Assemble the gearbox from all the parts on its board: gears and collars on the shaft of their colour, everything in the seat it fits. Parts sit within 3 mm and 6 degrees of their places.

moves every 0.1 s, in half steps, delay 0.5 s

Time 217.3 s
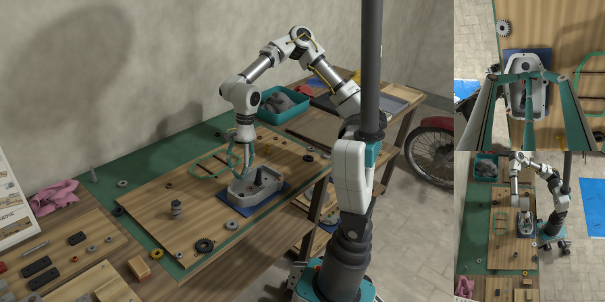C534 R521691492498599483476516596002t500494698i507502699m492504699e572598575

R496494507483494489500
R496496507480494489500
R496496507480494489500
R496496510480494489500
R496496510482494487500e496544518
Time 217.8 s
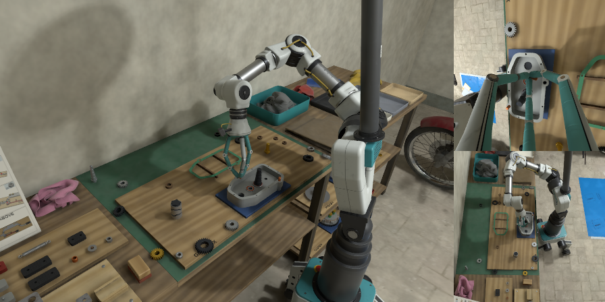C534 R521690493508594468474533591002t500494698i507502699m492504699e571608584

R494498508482494487500e496542516
R496500510483494489500
R496500510482494490500
R497502508480494489500
R496504510480494489500
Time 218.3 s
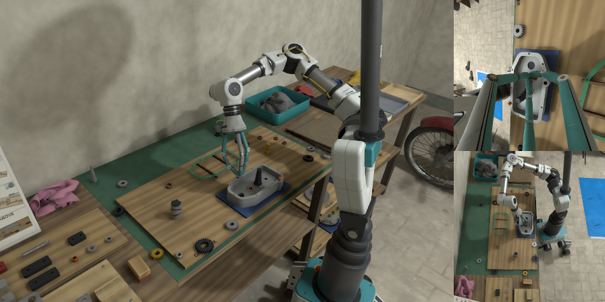C534 R520688495517588456473547584002t500494698i507502699m492504698e571618589

R496504510482492487500
R496504510483492489500
R497502508483494489500
R496502510482494490500
R496502510480494489500
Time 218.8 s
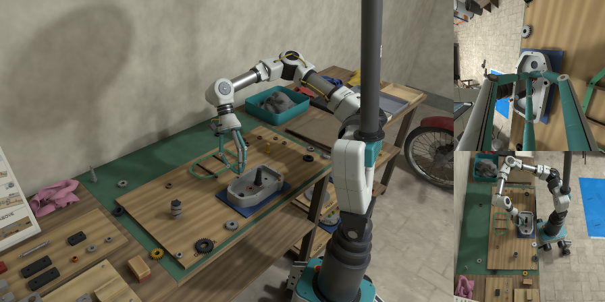C534 R520688497526579445474560575002t500494698i507502699m492504698e570626592

R494502508480494489500
R496502507482494487500
R497504506483494489500
R499504507483494489500t500499502i499500501m499501502e490536493
R497506508482494487500t500502502i497499501m501499502e489536492
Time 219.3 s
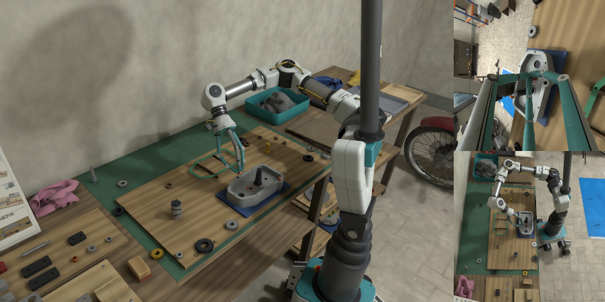C534 R519688499535570438476571566002t500494698i507502699m492504698e569636594

R496504507480494489500t500504500m502499501
R496504507480494489500t500504499m505497500
R496502507482494490500t500506498i493496497m506497498
R496502507483494489500t500509497i488493495m510494496
R496504507483494489500m509494495
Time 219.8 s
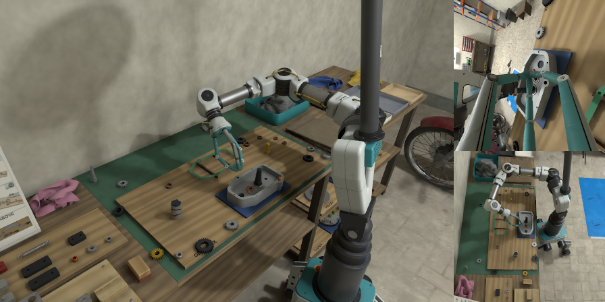C534 R519688501544556430480582553001t500493699i506503699m493504698e567644593

R496504507482494487500
R497504506480494489500m509494496
R496504504480494489500
R496506504482492487500
R496508504483494489500
